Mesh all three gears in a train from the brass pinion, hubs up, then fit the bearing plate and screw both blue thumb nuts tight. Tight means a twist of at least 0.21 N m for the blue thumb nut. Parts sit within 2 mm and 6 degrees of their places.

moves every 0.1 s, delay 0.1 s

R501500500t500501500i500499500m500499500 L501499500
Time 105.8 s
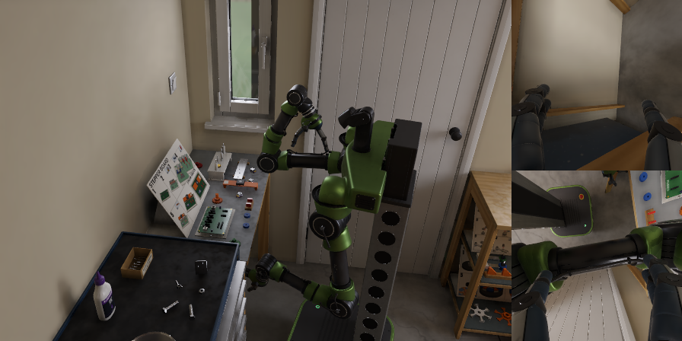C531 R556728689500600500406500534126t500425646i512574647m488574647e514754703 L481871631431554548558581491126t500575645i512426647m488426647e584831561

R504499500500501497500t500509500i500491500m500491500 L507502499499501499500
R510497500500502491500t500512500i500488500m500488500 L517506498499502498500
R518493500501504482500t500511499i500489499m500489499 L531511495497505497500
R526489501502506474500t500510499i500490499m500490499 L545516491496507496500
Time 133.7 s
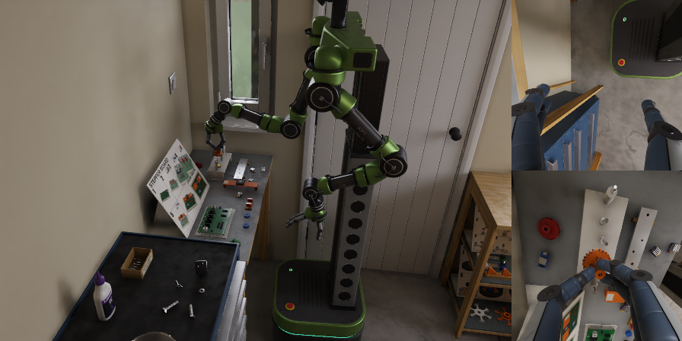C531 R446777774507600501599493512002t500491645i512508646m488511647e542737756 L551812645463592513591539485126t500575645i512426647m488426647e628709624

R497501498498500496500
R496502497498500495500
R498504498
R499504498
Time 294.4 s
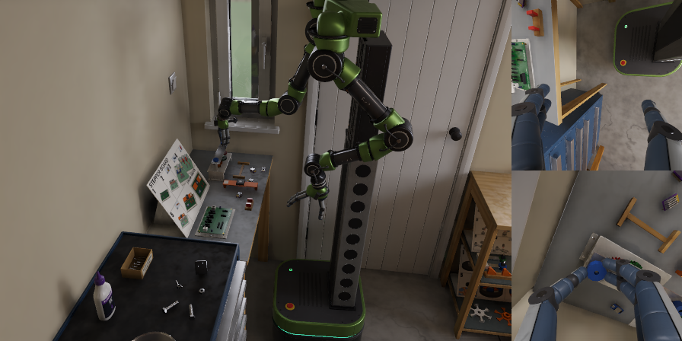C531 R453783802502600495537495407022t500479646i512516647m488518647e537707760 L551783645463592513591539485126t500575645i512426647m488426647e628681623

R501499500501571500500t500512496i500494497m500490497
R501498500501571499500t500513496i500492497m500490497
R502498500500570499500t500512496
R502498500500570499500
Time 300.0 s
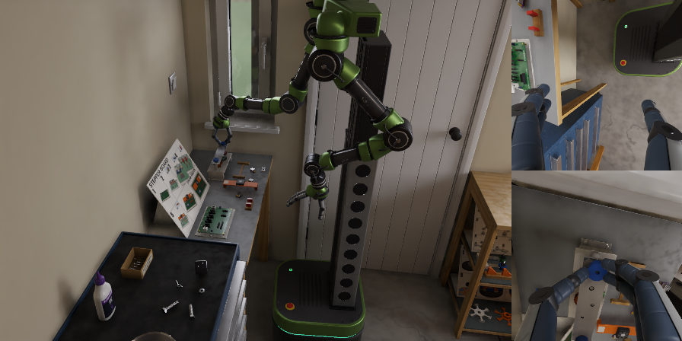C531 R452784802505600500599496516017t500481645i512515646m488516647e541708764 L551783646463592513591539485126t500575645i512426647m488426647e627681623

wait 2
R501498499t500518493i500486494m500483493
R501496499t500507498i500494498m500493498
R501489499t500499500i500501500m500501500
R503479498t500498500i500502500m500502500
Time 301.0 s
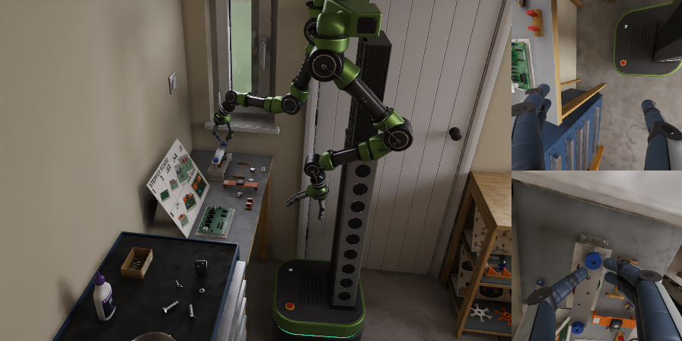C531 R454776800504600500598496518025t500477646i512519647m488519647e545709762 L551783645463592513591539485126t500575645i512426647m488426647e628681623

R541474471499498502500i500508500m500507499
R540479472499497502500
R533483477499498502500
R525487483
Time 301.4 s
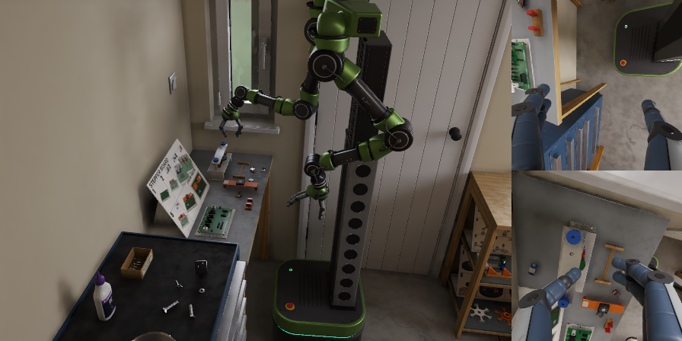C531 R466767792501600500598499520045t500468646i512530647m488530647e558712754 L551783645463592513591539485126t500575645i512426647m488426647e627681623

R516492489500499501500
R509496494
hold
hold
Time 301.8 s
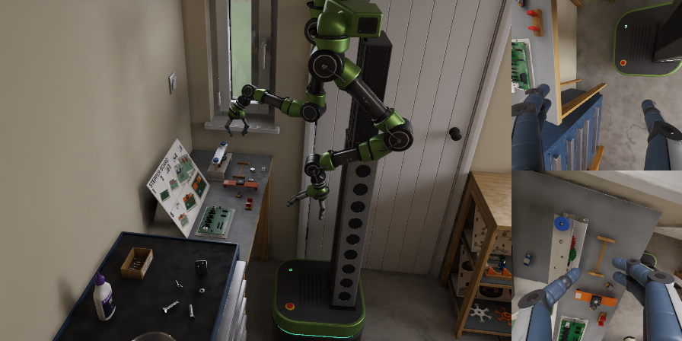C531 R473763788500600500598500522045t500468646i512530647m488530646e566713750 L551783645463592513591539485126t500575645i512426647m488426647e627681623

R501500499
hold
hold
hold
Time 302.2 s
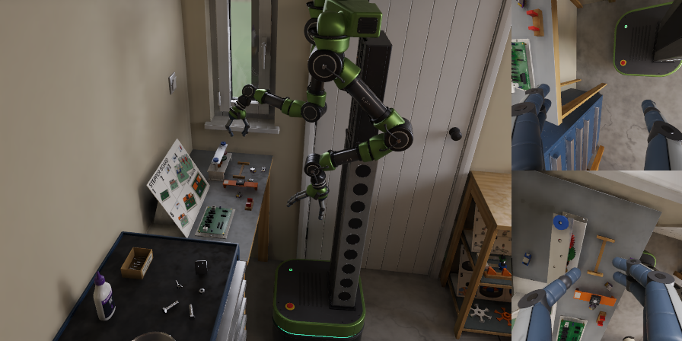C531 R473763787500600500598500522045t500468646i512530647m488530646e566713750 L551783645463592513591539485126t500575645i512426647m488426647e627681623

hold
hold
hold
hold
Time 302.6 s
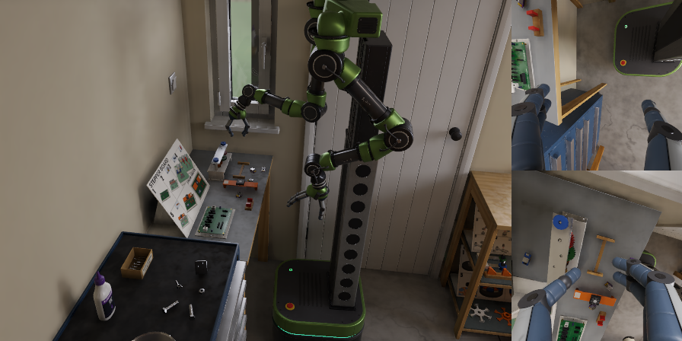C531 R473763787500600500598500522045t500468646i512530647m488530646e566713750 L551783645463592513591539485126t500575645i512426647m488426647e627681623

done
